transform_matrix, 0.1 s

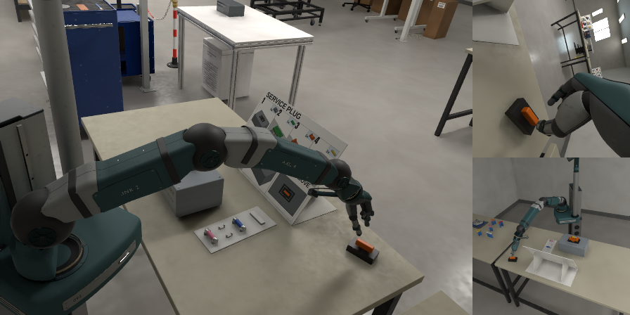R 597 580 94, 42 -9 -90, 22 98 0, 21, tips 15 21 124, 15 72 126, 6 43 74. Base. Camera 625 -342 816, -37 76 -54, 87 49 9
matrix: -0.882 0.216 0.419 0.597 0.195 0.976 -0.093 0.580 -0.429 0.000 -0.903 0.094; gripper: 0.021; thumb: 0.015 0.021 0.124; index: 0.015 0.072 0.126; middle: 0.006 0.043 0.074
base: 0.000 0.000 0.000

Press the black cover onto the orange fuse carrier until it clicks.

matrix: -0.866 0.194 0.461 0.616 0.172 0.981 -0.090 0.581 -0.470 0.002 -0.883 0.080; gripper: 0.022; thumb: 0.015 0.022 0.124
